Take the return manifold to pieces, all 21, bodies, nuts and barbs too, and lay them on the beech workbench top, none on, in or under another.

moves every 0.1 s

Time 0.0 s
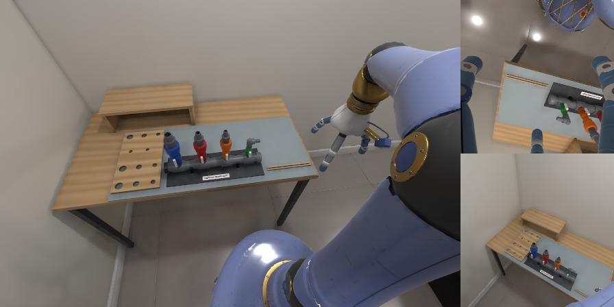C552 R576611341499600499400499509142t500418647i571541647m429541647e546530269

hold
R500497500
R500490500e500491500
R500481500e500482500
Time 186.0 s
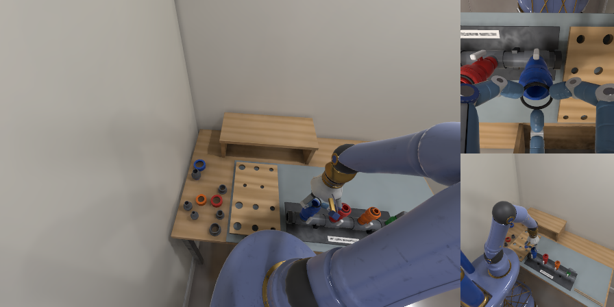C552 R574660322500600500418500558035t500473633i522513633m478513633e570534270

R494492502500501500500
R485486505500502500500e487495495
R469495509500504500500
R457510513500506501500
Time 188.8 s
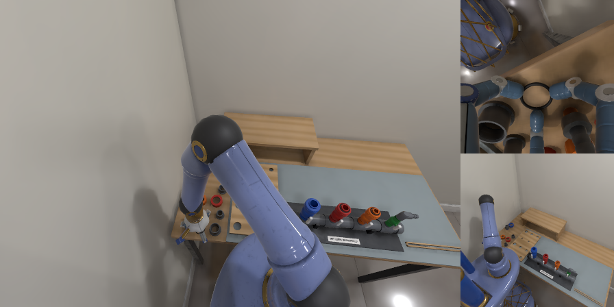C552 R472709315500600500454500589036t500473632i521512633m477513632e496569312

hold
R500500500
Rt500504499i495498498m505496498
Rt500501499i498499499m502499499
Rt500499500i501500500m500501500
Rt500498500i501501500m499501500
Rt500497500i502501500m498501500
Rt500497500i503502500m497502500
Rt500497500i504502500m496502500
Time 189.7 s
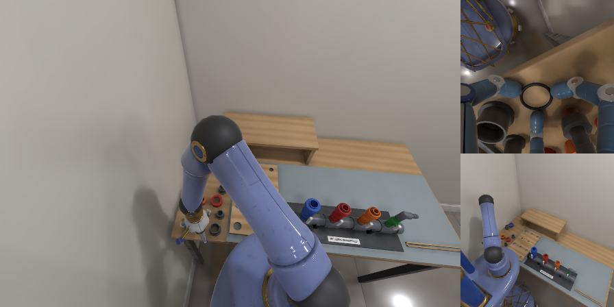C552 R472709315500600500454500589041t500470632i524514632m475514632e496569312

Ri504502500
Rt500499500m499501500
hold
hold
R501486500
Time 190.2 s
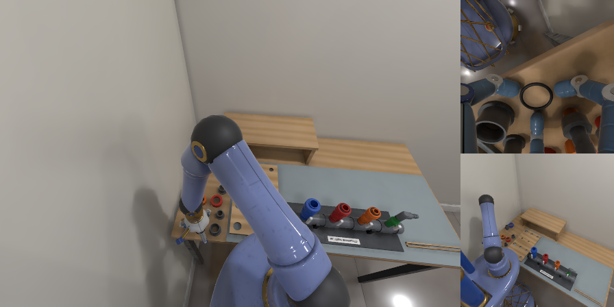C552 R472709315500600500454500589046t500469632i527515633m473515632e496569312

R504472501
R514461505500499500500
R525457510500497500500
R537461513500496499500
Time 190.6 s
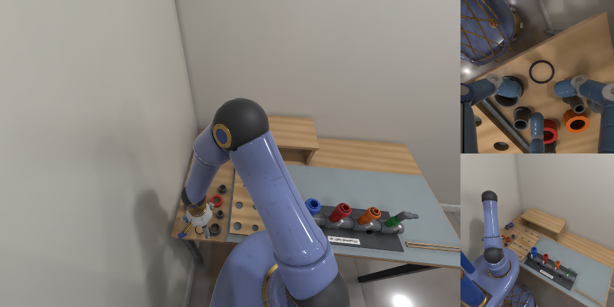C552 R477695317499600500453499588046t500469632i527515633m473515632e509557311

R546470514500495499500t500502500i498499500m502499500
R552476515500495499500t500501500i497498499m503499499
R554479515499495500500t500507497i489494494m510494495e554483496
R554480513499494500500t500499500i499500500m501500500e554485493
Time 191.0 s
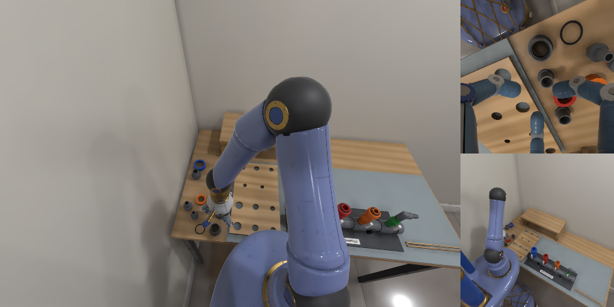C552 R497684323500600500447499584039t500471632i523513631m477514631e530548309

R555480512500494499500t500501501e551486487
R555480510500494499500e546486481
R555480508500494499500e543487476
R555481506500495499500m499500501
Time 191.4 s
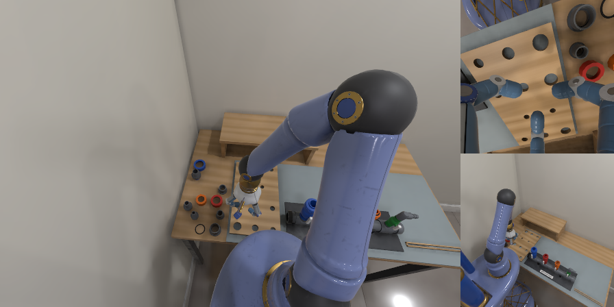C552 R519675327499600500439499579040t500472633i524514632m476514632e550542301

R555480505500495499500
R556480503500494499500
R556480502500494499500
R556480500500495499500
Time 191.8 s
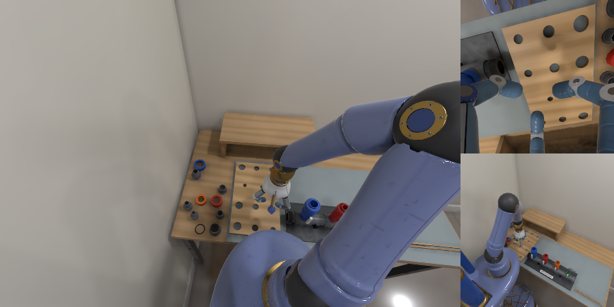C552 R539668328499600500433499575041t500472633i524514632m475514633e563537287

R556479498500495499500
R555480496499494499500
R555480495499494499500e509496472
R556480494500494499500e507497473
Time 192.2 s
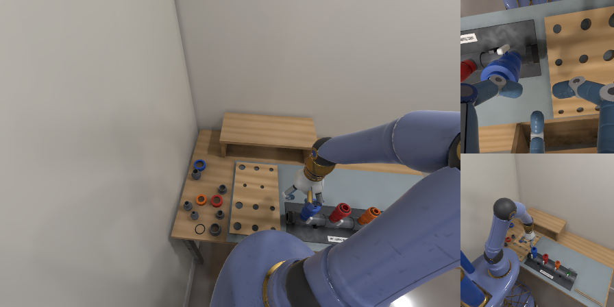C552 R565658327499600500427499568041t500472633i524514632m475514633e568534274

R555480491500494499500e505498476
R555481489499494498500e506499480
R554484489499495498500
R553497488500495499500
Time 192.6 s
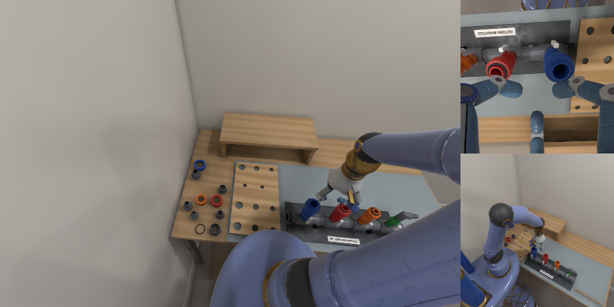C552 R587651323500600500422500562041t500472633i524514632m475514633e571534264

R548512488500495499500
R532526492
R515530497
R503521500
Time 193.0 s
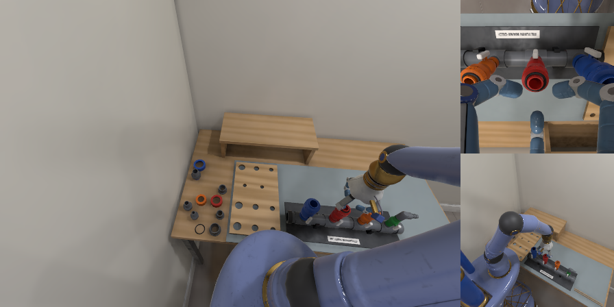C552 R601658320499600500419499558041t500472633i524514632m475514633e583540264

hold
hold
R500500500
R500501500
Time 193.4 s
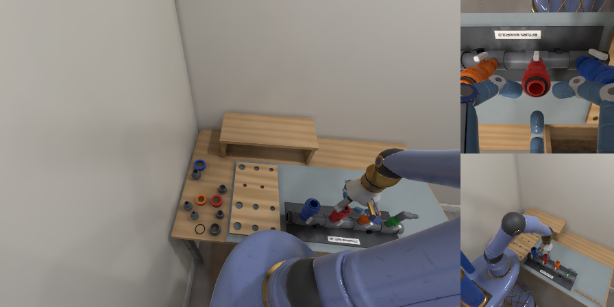C552 R601661319500600500419500558041t500472633i524514632m475514633e584540265

R500506500
R500511500
R500513500
R500512500500499500500
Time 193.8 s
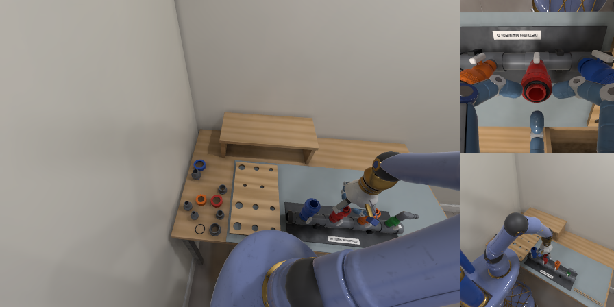C552 R601665319500600500419500558041t500472633i524514632m475514633e586542267

R500508500
R500503500500500500500
hold
Rt500503500i498498500m503499500
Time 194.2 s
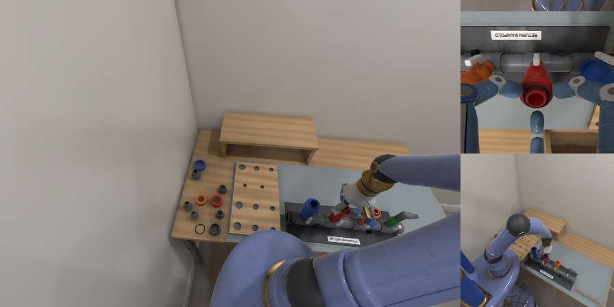C552 R601667319500600500419500558041t500472633i524514632m475514633e588543268

Rt500505500i496497500m504498500
Rt500505500m504497500
Rt500504500i496498500m504497500
Rt500498500i496498500m504497500
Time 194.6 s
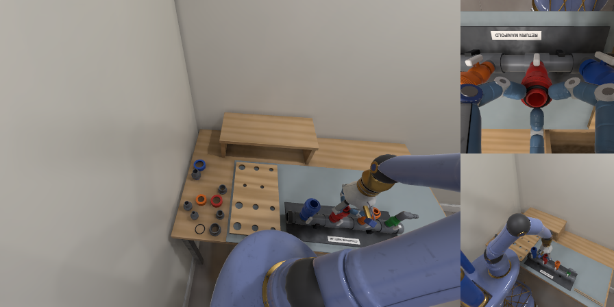C552 R601667319500600500419500558031t500477633i520512632m480511633e588543268

Ri496498500m505498500
Rt500500499i499500500m501500499
Rt500503498i497499498m504498497
Rt500504498i496498497m505498496
Rt500504499i495497498m505497498
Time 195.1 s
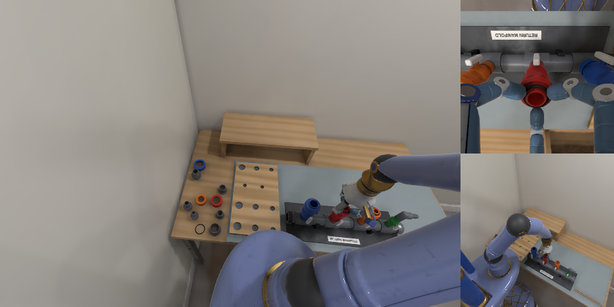C552 R601667319500600500419500558029t500476632i519511632m481511632e588543268

Ri495497497m506497497
Rt500505498
R500500500i494497497m507496497
R500499500
hold
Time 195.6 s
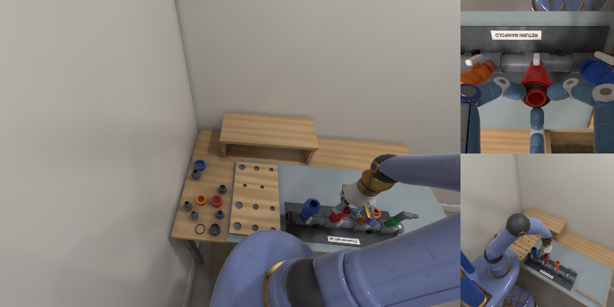C552 R601667319500600500419500558029t500476632i519511632m481511633e588543268

R500498500m507496496
R500497500
R500496500
R500494500
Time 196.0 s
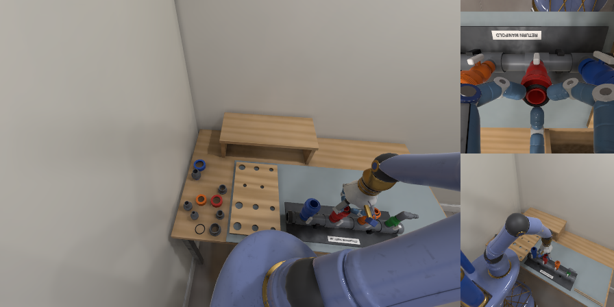C552 R601665319500600500419500558029t500476632i519511632m481511633e587542267

R500492500
R500491500
R500491500
R500494500
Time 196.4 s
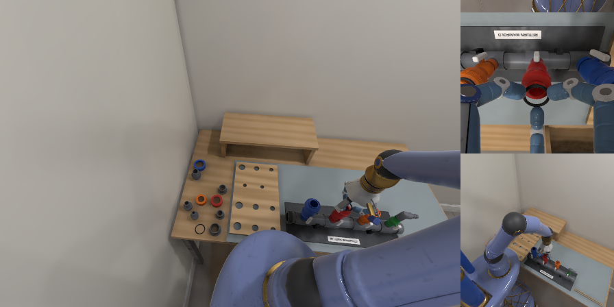C552 R601662319500600500419500558029t500476632i519511632m481511633e585540266

hold
hold
R498486501
R492472503e481489490
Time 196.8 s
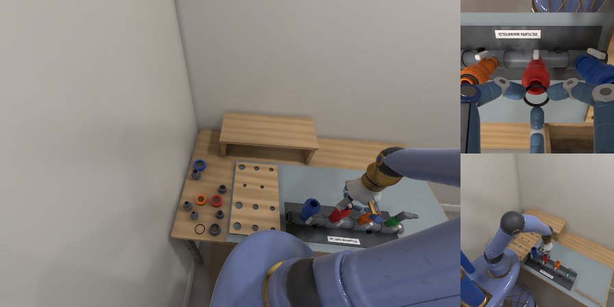C552 R601658320500600500419500558029t500476632i519511632m481511633e583539265

R477470508500501500500
R463479513
R454494517
R450508518500501501500
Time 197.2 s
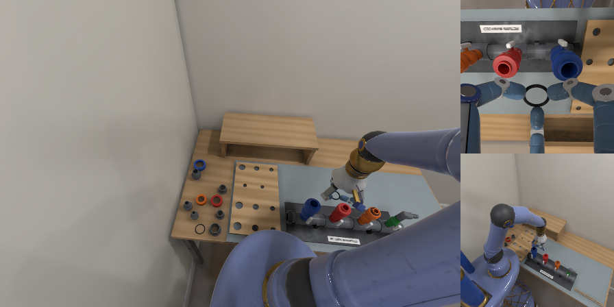C552 R588651324501600500419501559029t500476632i519511632m481511633e572534265

R450517519
R449521519500501501500
R450522519500501501500
R450522519501501501500
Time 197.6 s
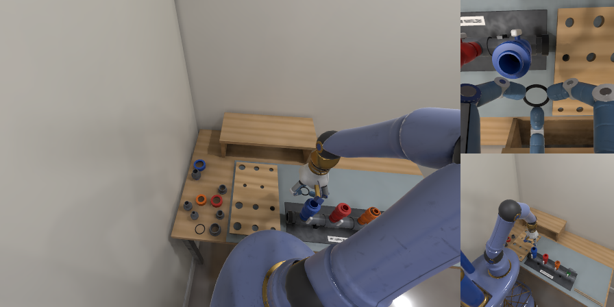C552 R565660333501600499420501560029t500476632i519511632m481511633e572537277

R450522518501501501500e499512537
R450521518500502501500e496514539
R451521518e490515541
R451522518501501501500e484516541
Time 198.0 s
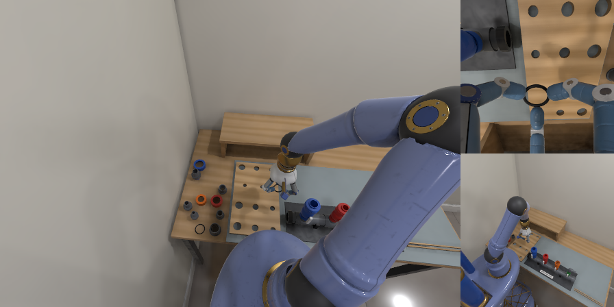C552 R544669341500600499422501562029t500476632i519511632m481511633e569542294

R450522518501501501500e480517540
R451521518e477519538
R451521518501501500500t500505497m507495495e474520536
R451521517501501500500e471521534
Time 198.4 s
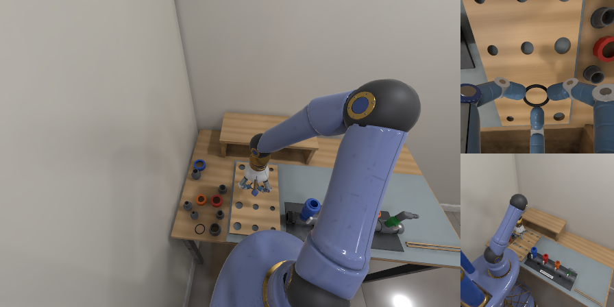C552 R524679348501600500423501563029t500476632i519511632m481511633e560550311

R451521517501501501500
R451521518501501501500
R452521518501501500500
R451521518500502500500
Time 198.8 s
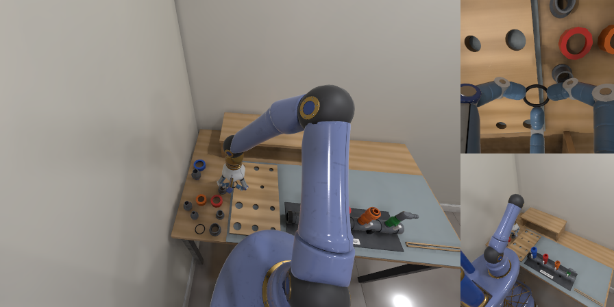C552 R503688355501600500424501564029t500476632i519511632m481511633e546561323

R451521518
R452521519501501501500
R452521518
R454521518501501501500e469534513
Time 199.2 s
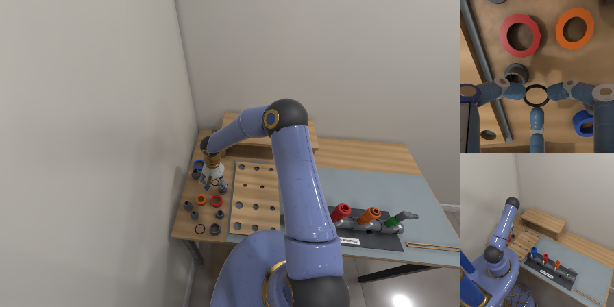C552 R485696362501600499424501566029t500476632i519511632m481511633e532575332

R461524515e473535511
R471527512501501501500e478532508
R484525507e485524505
R495520503e493517504
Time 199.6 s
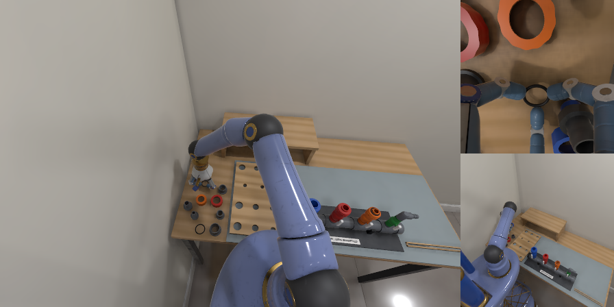C552 R472708367500600499425501566029t500476632i519511632m481511633e522588335

R500511501
hold
Ri494498498
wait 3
Rt500504498i496498498m505496496
Rt500501499i499499499m502499499
Rt500499500i501500500m499500500
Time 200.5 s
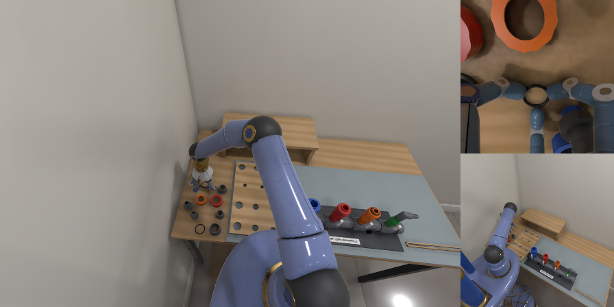C552 R472709367500600500425500566029t500475632i519510632m481511632e522590336

Rt500498500i501501500m499501500
Rt500498500i502502500m498501500
Rt500497500i503502500m497502500
Ri504502500m496503500
R500499500i503502500
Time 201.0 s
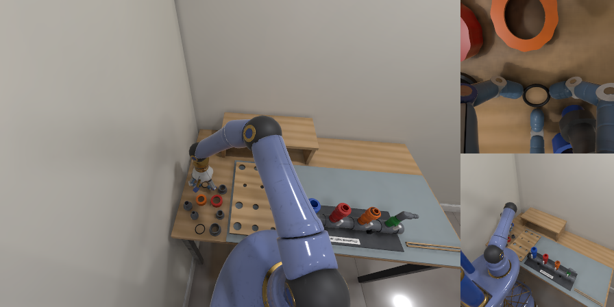C552 R472710367500600500425500566035t500473632i522512632m479512632e522590336

hold
hold
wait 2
R501486500
R502471500
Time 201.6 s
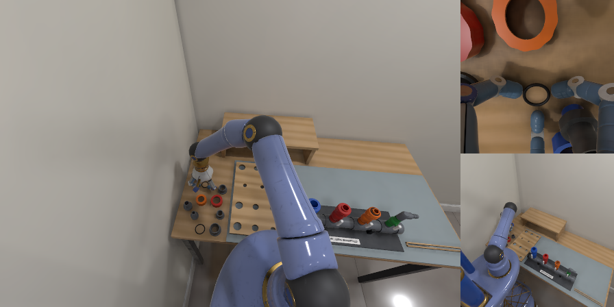C552 R473708367500600500425500566039t500472632i524513632m477514633e522589335

R506457498
R512451496
R522451493
R531455490
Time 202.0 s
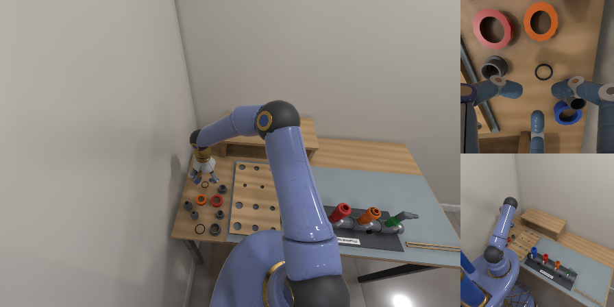C552 R476691366499600501425499566039t500472632i524514632m477514633e529573330

R541464487499499499500e535465482
R548472485e537468481
R551481483499499499500e536472480
R553486483499499500500
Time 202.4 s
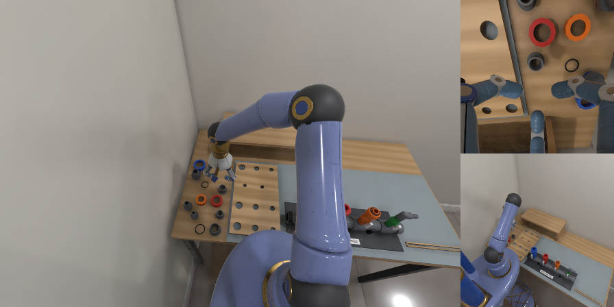C552 R496676360500600501424499566039t500472632i524514632m477514633e544559322

R554488482499499500500
R555489482499499499500
R554489482499499499500
R555489483499498499500
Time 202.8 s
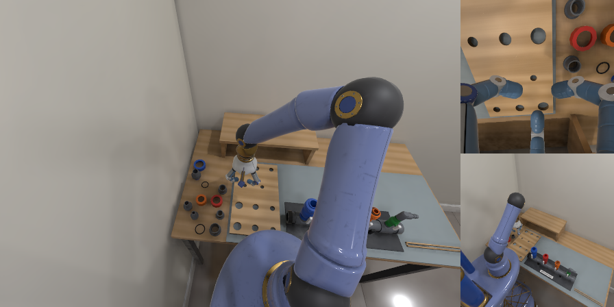C552 R515672353500600501424499564039t500472632i524514632m477514633e557550311

R555489483
R554489483e527487468
R554489483499499500500e526488467
R554489482e522489467
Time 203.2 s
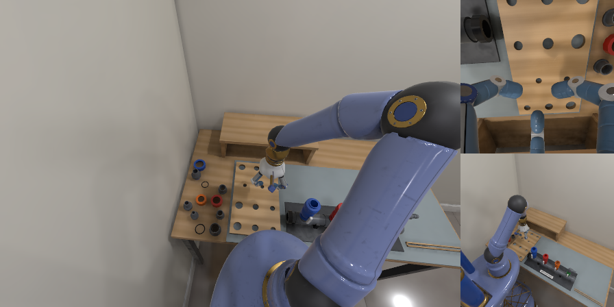C552 R538667346500600500422499563039t500472632i524514632m477514633e568543297

R554488483500499499500e518490467
R554488483
R554489482499499499500
R553489482499499499500
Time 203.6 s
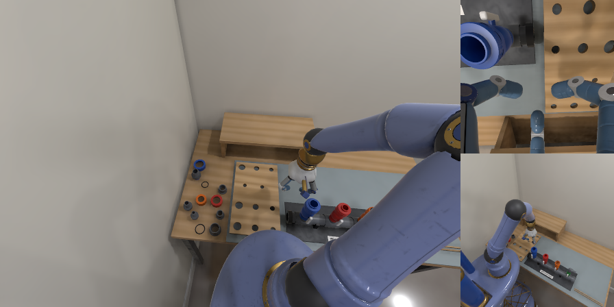C552 R560662339499600501422499562039t500472632i524514632m477514633e575540283

R554489483499499499500
R554488483499499499500
R554488483500499499500
R554489482500499499500
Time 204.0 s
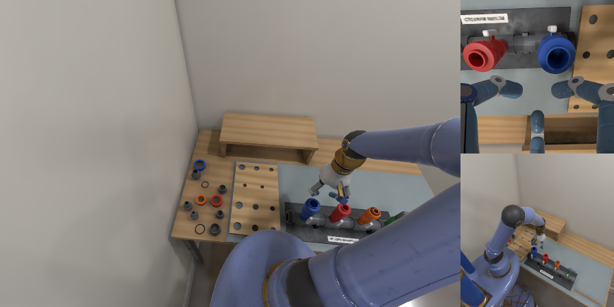C552 R585657330499600500420499560039t500472632i524514632m477514633e579538272

R554489482e513503478
R554489482499499499500e515505479
R554489483
R553492483499499499500
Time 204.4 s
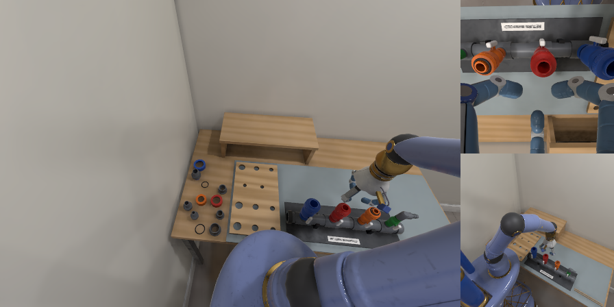C552 R608652323500600500419499559039t500472632i524514632m477514633e585540263

R551502483
R546514485500499499500
R531525490500499499500
R515529496
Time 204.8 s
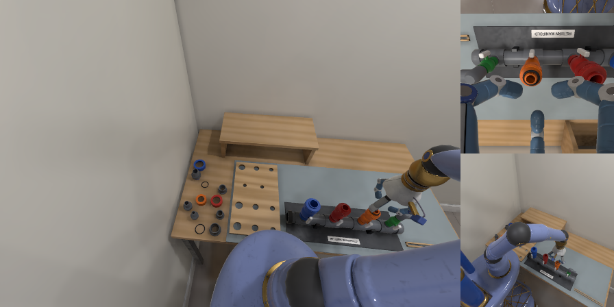C552 R625656317499600500419499558039t500472632i524514632m477514633e594546260

R504520499
hold
R499501500
hold
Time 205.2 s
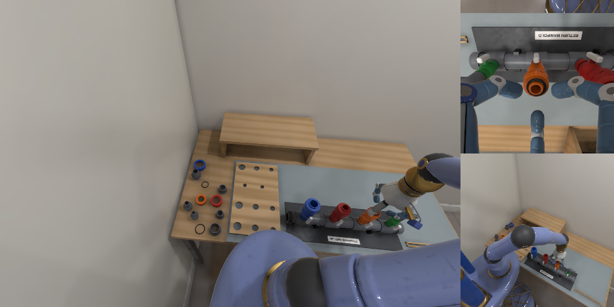C552 R627662317500600500419500558039t500472632i524514632m477514633e597549261

R500501501
R500505500
R500510500
R500513500
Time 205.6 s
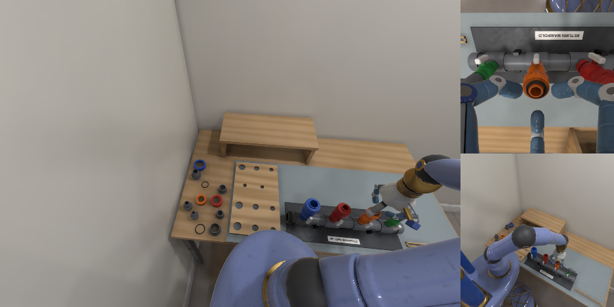C552 R627664317500600500419500558039t500472632i524514632m477514633e598550262

R500512500
R500508500
hold
hold
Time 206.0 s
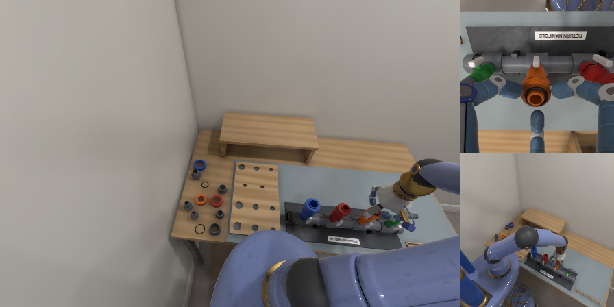C552 R627668317500600500419500558039t500472632i524514632m477514633e600551263

Rt500504500i498499500m502498500
Rt500506500i496498500m504497500
hold
Rt500504500i496498500m504498500
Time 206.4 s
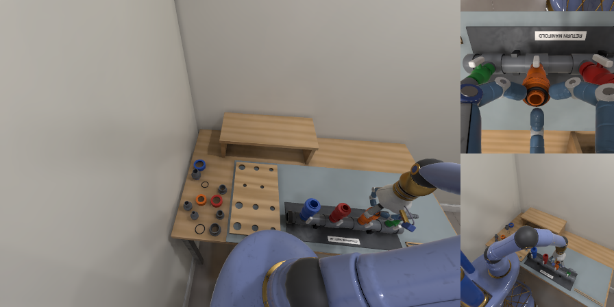C552 R627668317500600500419500558031t500477632i521512632m479512633e600551263

Ri496498500m504498500
Rt500502500i496498500m504498500
Rt500503500i496498500m504497500
Rt500499500i496498500m500499500
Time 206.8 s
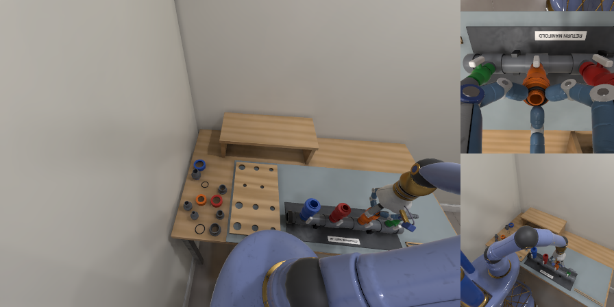C552 R627668317500600500419500558024t500479633i517510633m483510633e599551263

Ri498499500
Rt500502499i497498498m503498498
Rt500504498i496498497m506497497
Rt500503498i497498497m505498497
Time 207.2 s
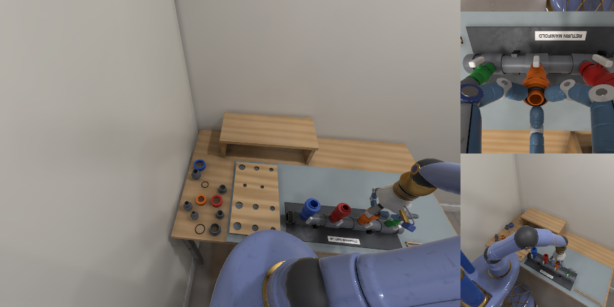C552 R627668317500600500419500558024t500479633i516509633m482510633e599551263

Rt500503498i496498497m506497497
hold
R500499500
hold
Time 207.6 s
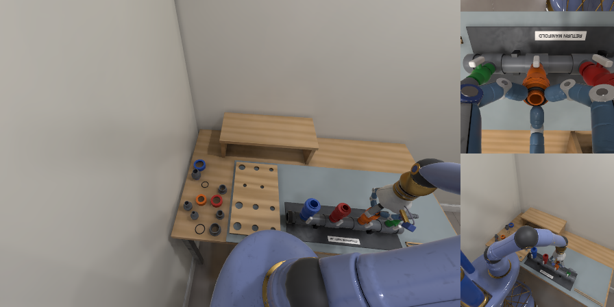C552 R627668317500600500419500558024t500479632i516509632m483510633e599551263

R500498500
R500498500
R500497500
R500496500
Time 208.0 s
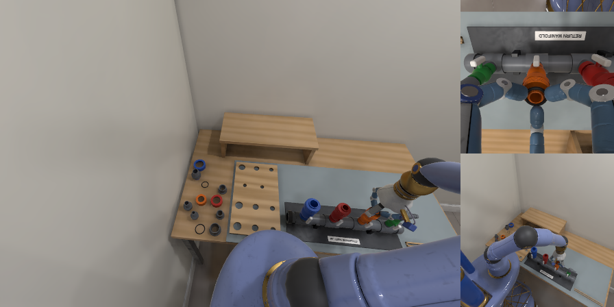C552 R627667317500600500419500558024t500479632i516509632m483510633e599551262

R500494500
R500492500
R500491500e498498495
R500491500
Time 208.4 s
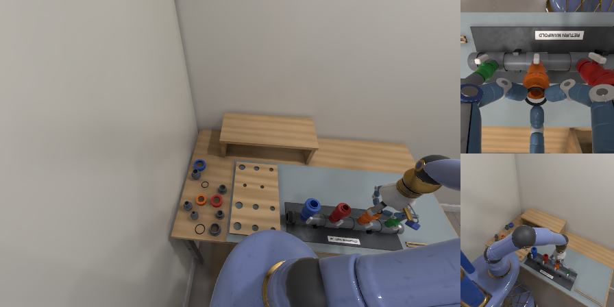C552 R627664317500600500419500558024t500479632i516509632m483510633e598549261

R500494500
hold
hold
hold
R497485501
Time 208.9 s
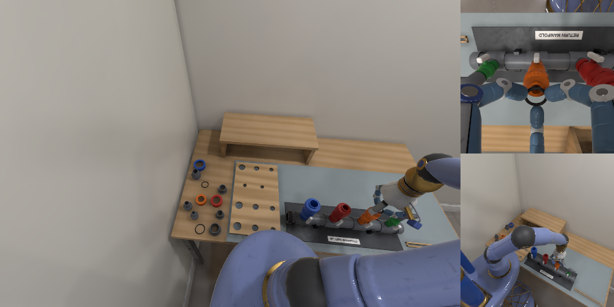C552 R627663317500600500419500558024t500479632i516509632m483510633e597549261

R492472503500499500500
R477469508500496500500
R462476514500494501500t500504498i495498497m507496495
R452491518500492501500t500505498i494497497m507495495
